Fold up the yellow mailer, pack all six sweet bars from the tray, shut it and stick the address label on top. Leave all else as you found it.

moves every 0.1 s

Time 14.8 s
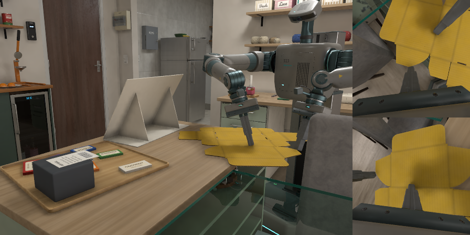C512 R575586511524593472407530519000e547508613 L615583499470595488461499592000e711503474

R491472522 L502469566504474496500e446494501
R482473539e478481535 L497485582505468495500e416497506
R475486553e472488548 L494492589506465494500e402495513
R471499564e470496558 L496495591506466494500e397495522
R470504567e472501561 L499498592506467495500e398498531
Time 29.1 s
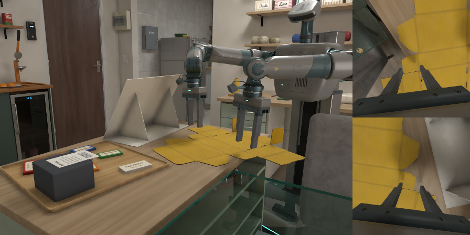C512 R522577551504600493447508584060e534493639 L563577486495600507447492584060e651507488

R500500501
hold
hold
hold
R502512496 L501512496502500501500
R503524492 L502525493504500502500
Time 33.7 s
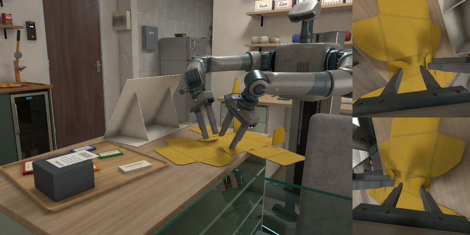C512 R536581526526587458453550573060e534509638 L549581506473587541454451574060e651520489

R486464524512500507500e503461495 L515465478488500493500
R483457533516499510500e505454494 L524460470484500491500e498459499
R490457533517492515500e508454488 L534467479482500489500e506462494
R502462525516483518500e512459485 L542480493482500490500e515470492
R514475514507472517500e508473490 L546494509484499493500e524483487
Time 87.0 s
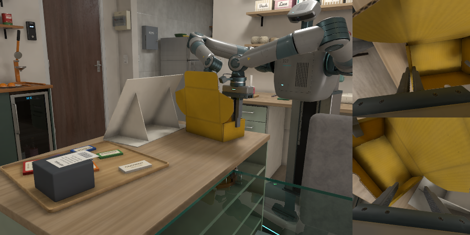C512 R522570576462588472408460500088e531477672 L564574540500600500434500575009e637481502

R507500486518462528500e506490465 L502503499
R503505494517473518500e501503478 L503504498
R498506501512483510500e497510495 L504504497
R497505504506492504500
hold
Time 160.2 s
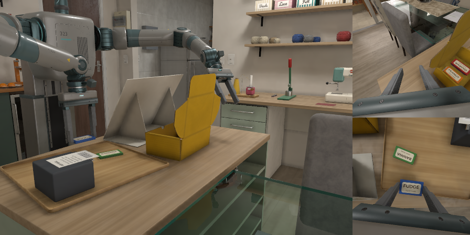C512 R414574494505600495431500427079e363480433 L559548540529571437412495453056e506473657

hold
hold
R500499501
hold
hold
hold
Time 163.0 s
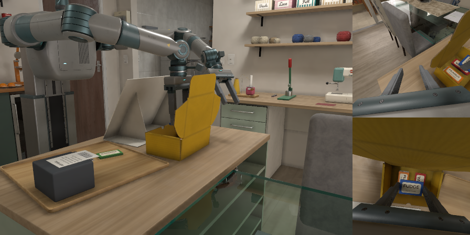C512 R505562505505600496446500416079e424475474 L559549541529572436412495453056e506472657

hold
hold
hold
hold
hold
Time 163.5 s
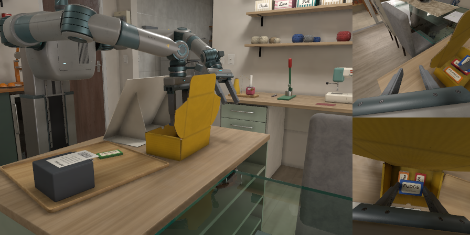C512 R504563505505600496447500416079e424475474 L559549541529571436412495453056e506473657

R498499499
hold
hold
hold
R499522500
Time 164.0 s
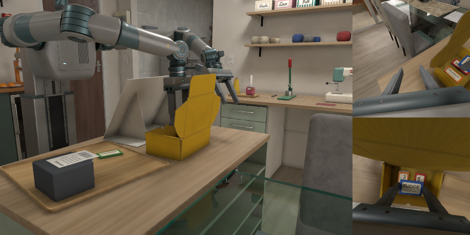C512 R504563505506600496446500416079e424475474 L559548540529571436412495453056e506472657

R499544500
R498556500
R499548500e505531510
R499529500
R498512500
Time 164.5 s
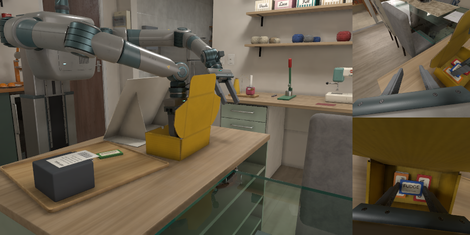C512 R504582505505600496446500416079e425487477 L559549540529571436412495453056e506473657

hold
hold
hold
R499501500500500500514
R499501500500500499513
hold
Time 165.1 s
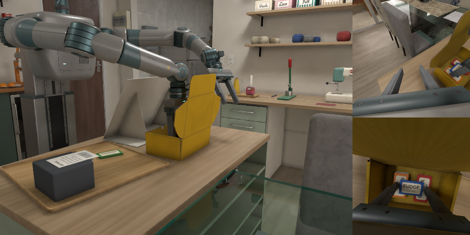C512 R504582505505600496447500416092e425487477 L559548541529571436412495453056e506473657

hold
R498494499
R498470499
R497443498500498500500
R486429491500490500500
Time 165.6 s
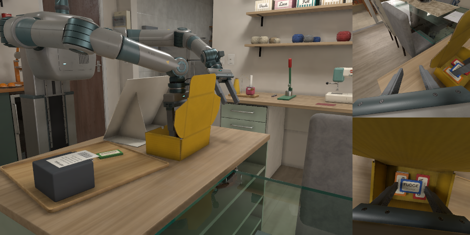C512 R504577505506600496447500416092e424483475 L559549540529572436412495453056e506473657

R471434481500480501500e475459469
R454456469501468501500e460470456
R442478460501459501500e448483449
R432494456501454501500e438495446
R427499458500453501500
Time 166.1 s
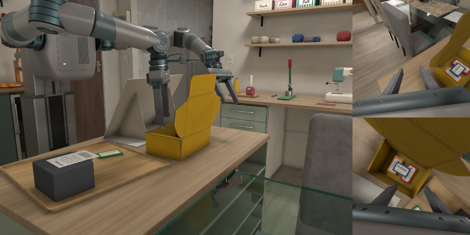C512 R486556492508600499491500400092e406470455 L559548540529571436412495453056e506473657

R422500468500456501500
R418501479500460501500
R416506491500466501500e435502468
R419516500500472501500
R439539504501481502500
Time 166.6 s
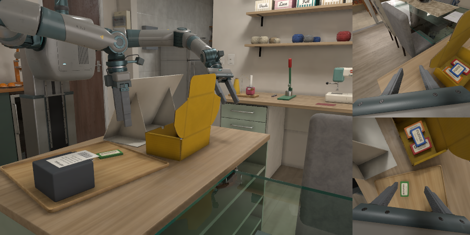C512 R452558482508600502547499412092e376470438 L558548540529571436412495453056e506473658

R462557504501489502500
R483549502501495502500
R494527501
hold
hold
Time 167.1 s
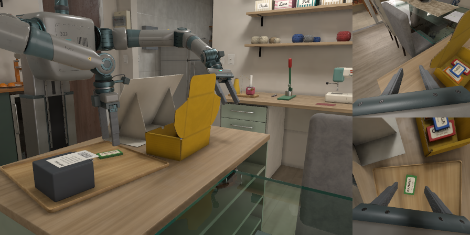C512 R443574483505600504556500417092e371479436 L559549540529572437412495453056e506473657

hold
hold
hold
R498515500500500500476e505506502
R497529500
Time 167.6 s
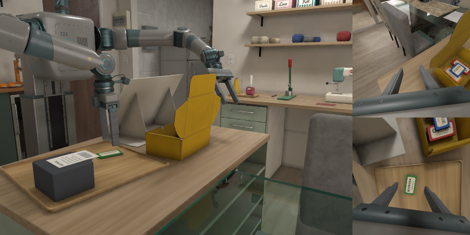C512 R443575483505600504556500417075e372480436 L559548540529572437412495453056e506473657

R496535500
R497528500
R498517500
R498507500
hold
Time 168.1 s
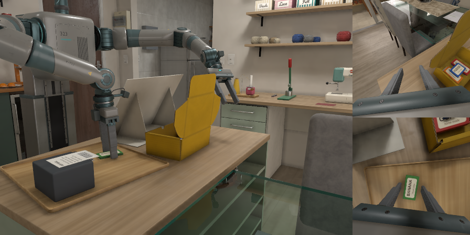C512 R442586483505600504556501417068e373486436 L559548540529572437412495453056e506473657

hold
hold
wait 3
R499498501
hold
hold
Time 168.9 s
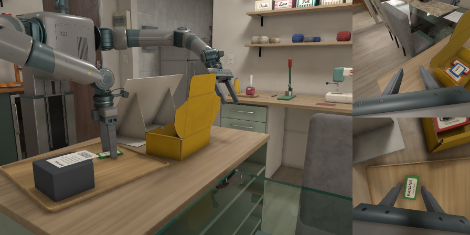C512 R442586483505600504556500417068e372486436 L559548540529571437412495453056e506473657

hold
R499499500500500500465
hold
hold
hold
R500498500
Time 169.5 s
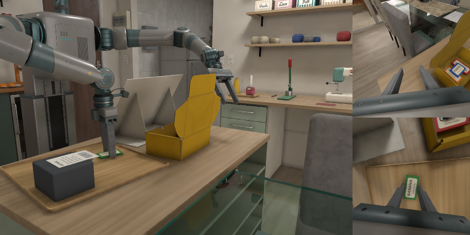C512 R442586483505600504556500417044e372485436 L559548540529571437412495453056e506473657

R499491501
R499481501
R499469501
R499462500
R500470500
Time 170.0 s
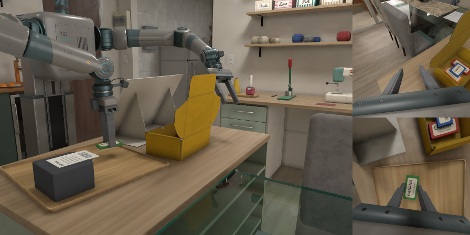C512 R442575483506600504556500417044e371481436 L559548540529571436412495453056e506473657

hold
R499496500500500500500
R499499500
hold
R500494501
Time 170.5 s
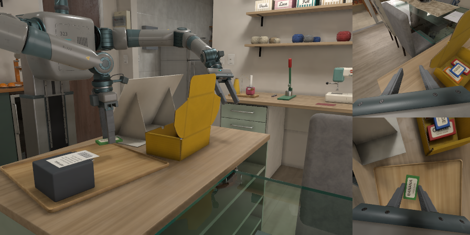C512 R442573483506600504556500417044e370479435 L559548540529572437412495453056e506473657

R504471500500502500500e503482501 Le501502496
R512448499500505500500e507470503
R535447496500512500500e522471508
R557464495500520500500e543482517
R574482501500531500500
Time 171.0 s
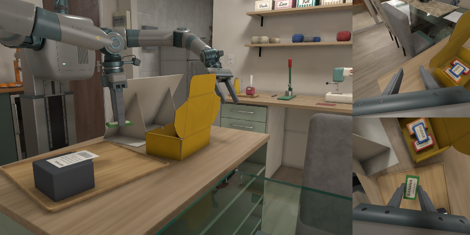C512 R455557482506600504541501409044e376470438 L558548540529571436412495453056e506473658

R578493511499539500500
R572498524499545499500
R564499534498548499500
R558500540499549498500e562502545
R556502542499547499500
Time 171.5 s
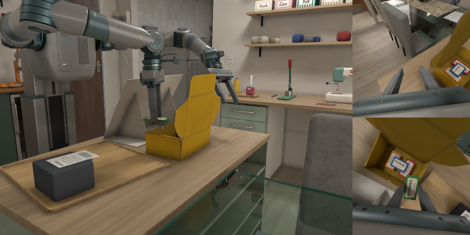C512 R485556494506600498474500404044e405470454 L559548540529571436412495453056e506473658

R560512539499537499500
R561521534499525499500
R544520522
R522511510500505498500
hold
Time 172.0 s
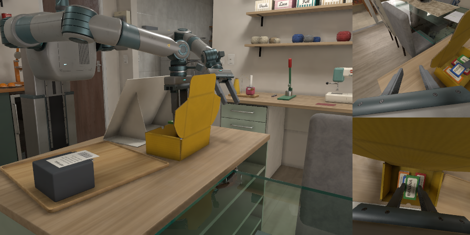C512 R504562505504600496447499415044e424476474 L559549541529571436412494453056e506473658

R498500499
hold
hold
hold
hold
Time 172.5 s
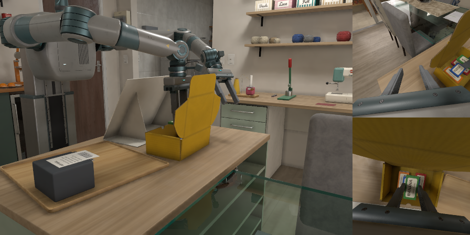C512 R505563505506600496447500415044e424476474 L559549541529571436412495453056e506473658

hold
hold
R499521500e503513505
R499542500e506526509 Le500498496
R499551500
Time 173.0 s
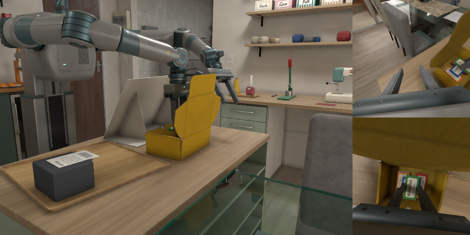C512 R504571505505600497447500415044e425480475 L559548541529571437412495453056e506473658

R499540500
R498523499
R498510500
hold
hold
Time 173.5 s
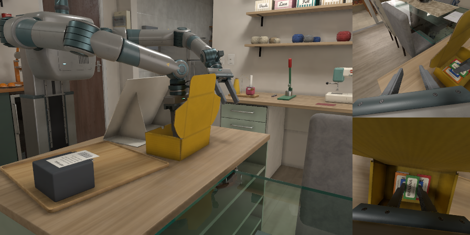C512 R505579505506600496447500415044e425486476 L559548541529571436412495453056e506472657

hold
R499501500500500500515
R498501500500500500513
hold
hold
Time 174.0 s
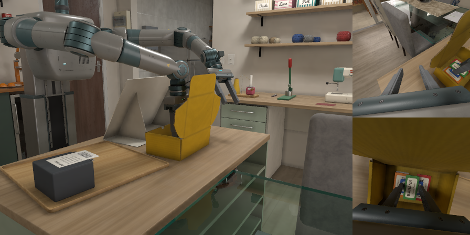C512 R504580505505600496447499415057e425487477 L559548540529571436412495453056e506472657

R499494500
R499471500
R498446498500500499500e496469492
R491432488499498496500e484457478
R482436476498495492500e470458464
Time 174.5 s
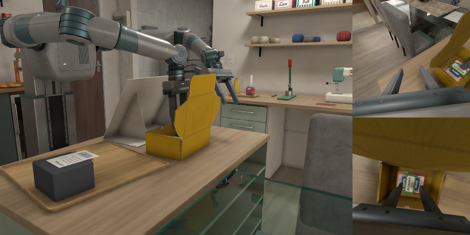C512 R504566504507600496447500415057e423477473 L559549541529571436412495453056e506473657

R470453459497491487500e450469447
R461470447496488483500e433480438
R456482439496486481500e420491436
R456485438496485480500e413499441
R461486436495485479500e410506449
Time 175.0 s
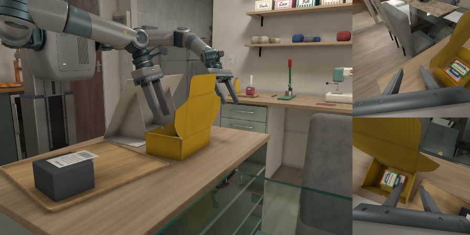C512 R488551479536593494466507406057e394468447 L559548540529571436412495453056e506473657

R469487434495485479500e413513459
R490492432495485479500e430517472
R513495430495486479500e454519484
R532499431495486480500
R539499436495488482500
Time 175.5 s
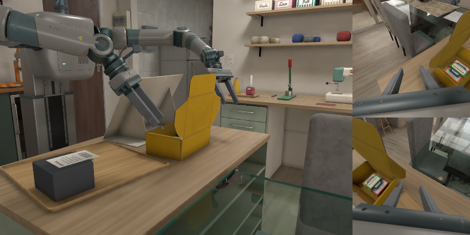C512 R490548449564577499490507401057e366474434 L558548540529572437412495453056e506473657

R530498456496492487500
R516498477
hold
hold
hold
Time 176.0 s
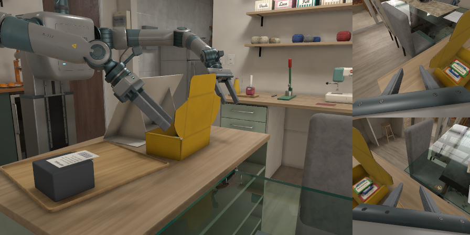C512 R496548440570571501496505400057e366478434 L558548540529571436412495453056e506472657

hold
hold
R512500511 L494500485
R521500520 L490500473
R519499522e524499507 L486499474
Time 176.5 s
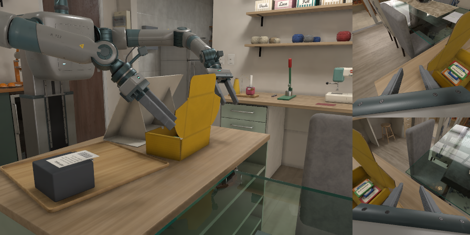C512 R500548444570571501496505400057e369478435 L557549535529572436412495453056e506473654

R506499516 L487499488500499500500
R496497511 L487497500
R491495510 L488496504
R490497510 L487496505
R489498511501499500500 L485497505e500498503
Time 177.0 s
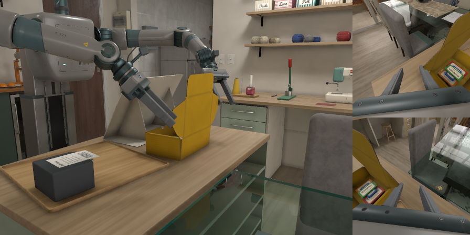C512 R499548448570571500495505400057e370477435 L553548534530572437412495452056e506473653

R488498515 L481497505e499497507
R487497518 L478497504499501500500e499498507
R488497523501497500500 L475497501499504501500
R492496525501493499500 L474496497499507501500
R498497525502487499500 L476497492498513502500
